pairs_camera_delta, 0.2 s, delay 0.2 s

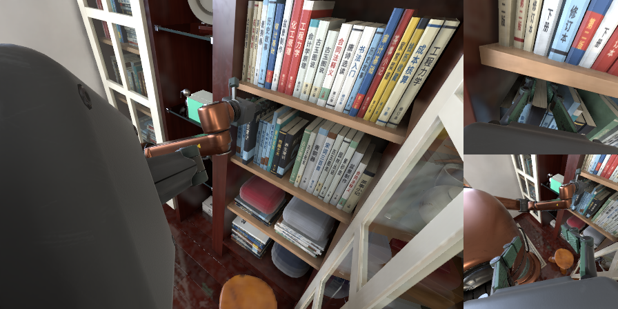R -102 29 194, -23 2 97, 92 -31 23, 100. L 109 -189 779, 60 -33 73, 79 42 -45, 21. Camera 1421, 6 -79 -61

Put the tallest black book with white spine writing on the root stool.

R: position x=-1 y=+0 z=+0 rotation rx=+0.0 ry=+0.1 rz=+0.0 | L: position x=-39 y=+28 z=-42 rotation rx=+0.5 ry=+0.1 rz=-0.4 grip=-21
